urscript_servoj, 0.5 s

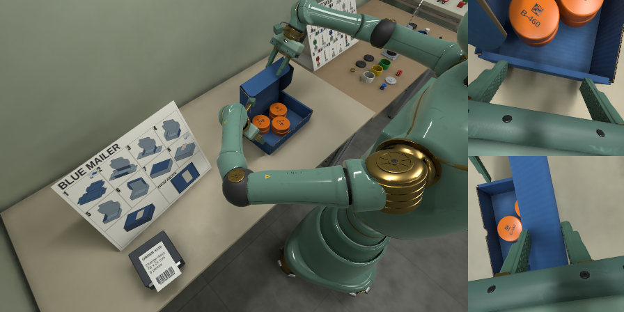R joints 84 21 -67 70 119 -94 -19, 590 -45 233, 6 50 -86, 100 1 7, 42. L joints 72 42 -83 87 116 -69 -34, 512 143 73, 1 -51 -86, -100 -1 0, 100. Torso joints 338. Base. Camera 108 635 868, 39 -39 -83, -69 -72 1
servoj([1.4588, 0.3684, -1.1674, 1.2266, 2.0755, -1.6390, -0.3282]) # right
rq_move(157) # right
servoj([1.2620, 0.7298, -1.4547, 1.5099, 2.0165, -1.2029, -0.5950]) # left
rq_move(23) # left
set_torso([0.338])
set_base([0.000, 0.000, 0.0000])

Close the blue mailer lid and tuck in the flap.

servoj([1.3638, 0.5463, -1.2533, 1.7133, 1.8332, -1.4877, -0.1002]) # right
rq_move(158) # right
servoj([1.2558, 0.7213, -1.4616, 1.5009, 2.0001, -1.1975, -0.5952]) # left
